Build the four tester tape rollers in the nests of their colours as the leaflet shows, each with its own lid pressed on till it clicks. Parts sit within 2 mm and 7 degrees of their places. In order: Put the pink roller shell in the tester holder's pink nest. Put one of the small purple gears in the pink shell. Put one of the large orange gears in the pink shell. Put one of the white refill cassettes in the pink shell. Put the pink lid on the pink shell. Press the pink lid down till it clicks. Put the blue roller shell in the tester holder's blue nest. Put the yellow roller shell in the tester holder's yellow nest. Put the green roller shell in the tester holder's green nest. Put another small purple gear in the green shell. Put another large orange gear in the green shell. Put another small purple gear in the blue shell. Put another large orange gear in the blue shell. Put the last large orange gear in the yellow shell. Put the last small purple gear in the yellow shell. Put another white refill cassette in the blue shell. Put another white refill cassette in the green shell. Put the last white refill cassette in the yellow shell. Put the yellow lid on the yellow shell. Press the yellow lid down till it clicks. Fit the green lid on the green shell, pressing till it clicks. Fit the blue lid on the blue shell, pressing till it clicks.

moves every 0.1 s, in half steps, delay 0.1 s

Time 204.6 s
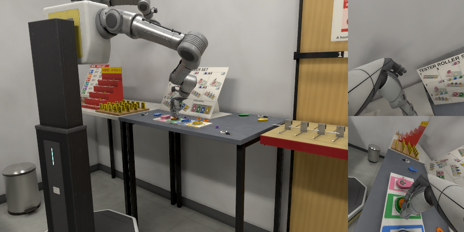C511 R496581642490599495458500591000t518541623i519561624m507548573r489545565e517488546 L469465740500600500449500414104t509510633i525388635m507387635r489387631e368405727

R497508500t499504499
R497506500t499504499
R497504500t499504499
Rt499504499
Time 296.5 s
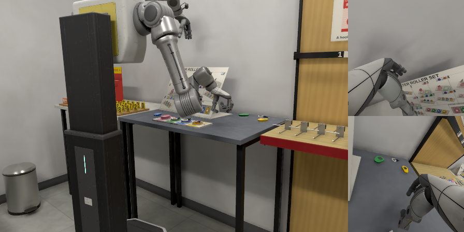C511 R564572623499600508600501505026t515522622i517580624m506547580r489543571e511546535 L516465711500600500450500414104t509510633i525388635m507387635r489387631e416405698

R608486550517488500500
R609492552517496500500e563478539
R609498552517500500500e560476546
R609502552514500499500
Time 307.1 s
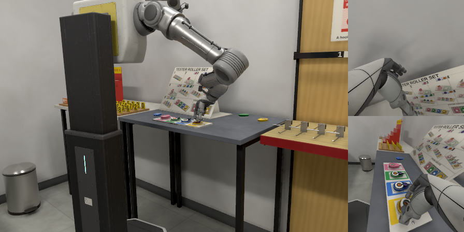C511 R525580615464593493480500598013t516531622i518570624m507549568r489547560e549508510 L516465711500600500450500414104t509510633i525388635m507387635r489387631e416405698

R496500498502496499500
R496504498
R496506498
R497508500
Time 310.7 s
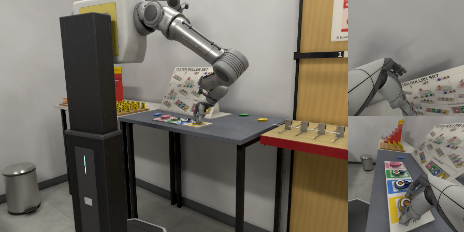C511 R525583615465593493478499598014t516529622i519571624m507549567r489547560e549509511 L516465711500600500450500414104t509510633i525388635m507387635r489387631e416405698

Rt499493500i499507500m500499506r500497507
Rt499495500m500500506r500497507
Ri499504500m500500507r500499506
Ri499501500m500500506r500500504
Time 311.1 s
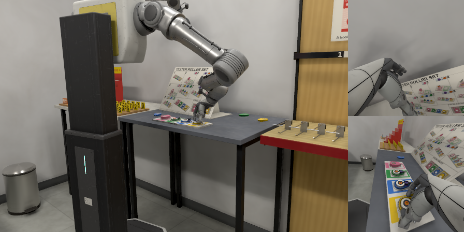C511 R525583614465593493478499598023t515523622i518578624m507548574r489543567e549509511 L516464711500600500450500414104t509510633i525388635m507387635r489387631e416405698

Rm500499505r500500503
hold
R499496498
R499494498
R497490500
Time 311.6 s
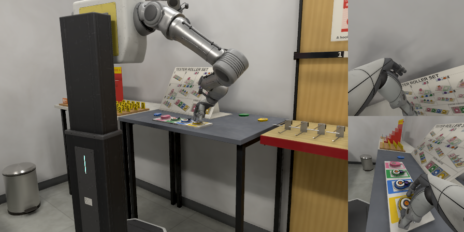C511 R525583614465593493478499598023t515523622i517578624m507547580r489543571e549508511 L516464711500600500450500414104t509510633i525388635m507387635r489387631e416405698

R497486500
R500480500
R506476501
R511476502
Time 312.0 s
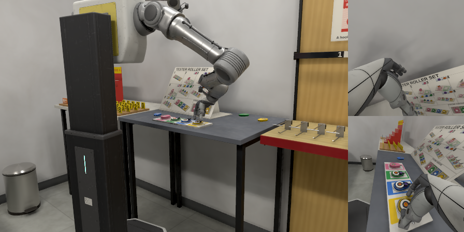C511 R525580615465593493478499598023t515523622i517578624m507547580r489543571e550507510 L516465711500600500450500414104t509510633i525388635m507387635r489387631e416405698

R511480502
R507484503
hold
R500496500
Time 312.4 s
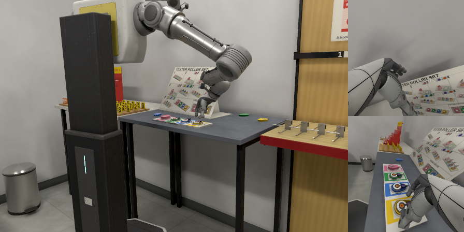C511 R528576615465593493478499598023t515523622i517578624m507547580r489543571e552504511 L516465711500600500450500414104t509510633i525388635m507387635r489387631e416405698

hold
hold
hold
R503496500499506498500t500497500i500503500
R513492501499514498500t499495501i499505501
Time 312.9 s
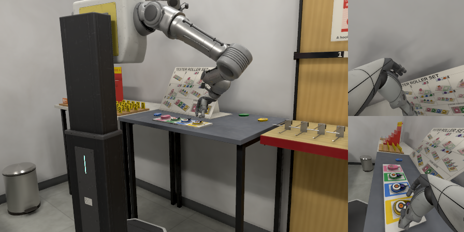C511 R528576615465593493479499598023t515523622i517578624m507547580r489543571e553504511 L516464711500600500450500414104t509510633i525388635m507387635r489387631e416405698

R530488503500528497500
R545486504501542494500
R557486508500556493500i500501500
R567484508500564493500e427562474
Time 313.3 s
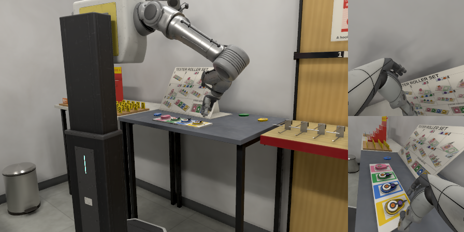C511 R536574616466594500501500600030t514518623i516583625m507547580r489543571e549505507 L516465711500600500450500414104t509510633i525388635m507387635r489387631e416405698

R573484509500570493500
R574484511497572492500
R575486512496572491500
R575490512494572492500
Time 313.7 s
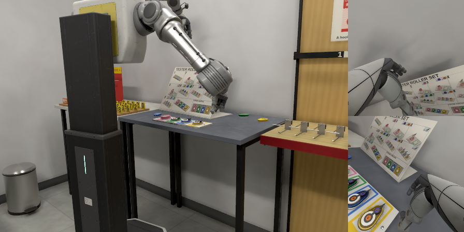C511 R551571619473595514548500588031t514518623i516583625m507547580r489543571e534519503 L516464711500600500450500414104t509510633i525388635m507387635r489387631e416405698

R573494512494572492500
R574496513494572492500
R574498513493572493500
R574498513493570493500
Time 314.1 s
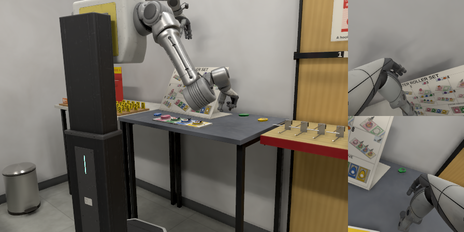C511 R568570622486597521585501553031t514518623i516583625m507547580r489543571e521534514 L516465711500600500450500414104t509510633i525388635m507387635r489387631e416405698

R572500515492570496500
R573502516492572496500
R574504518490572497500e510522623
R574508518490572497500e520508624
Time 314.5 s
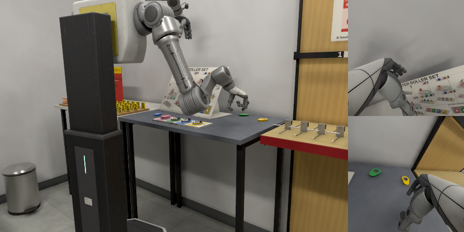C511 R584571625498598521600501506031t514518623i516583625m507547580r489543571e516544536 L516465711500600500450500414104t509510633i525388635m507387635r489387631e416405698

R574510518490572500500e527498626
R573512516491570501500e531488628
R573514516491570501500e540476627
R573516516491568501500
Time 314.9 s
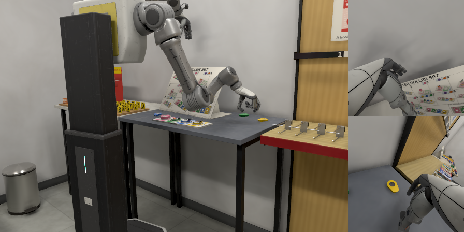C511 R600574628505599514590502457031t514518623i516583625m507547580r489543571e521544560 L516465711500600500450500414104t509510633i525388635m507387635r489387631e416405698

R562516514493560500500
R550518511496548501500
R532520507496532501500
R518520504497518500500
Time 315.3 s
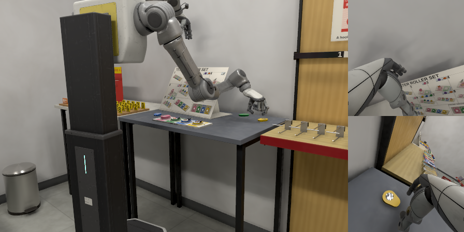C511 R613578631507599508567501426031t514518623i516583625m507547580r489543571e529537581 L516465711500600500450500414104t509510633i525388635m507387635r489387631e416405698

R506516501499508498500
R499508498
R496502498
hold
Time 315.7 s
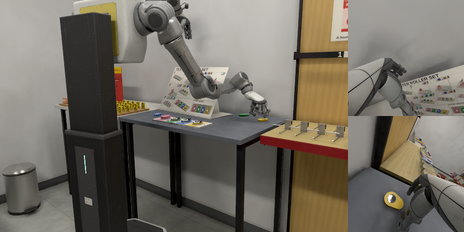C511 R615581631508599506563500422031t514518623i516583625m507547580r489543571e531534586 L516464711500600500450500414104t509510633i525388635m507387635r489387631e416405698

hold
hold
hold
R506504508500498500500
R516512515500494500500
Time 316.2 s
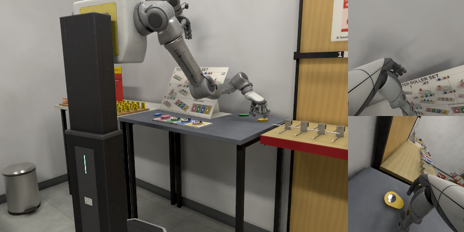C511 R615582631508599506563500423031t514518623i516583625m507547580r489543571e530535586 L516465711500600500450500414104t509510633i525388635m507387635r489387631e416405698

R522518521
R524520520
R515518514
R504512505
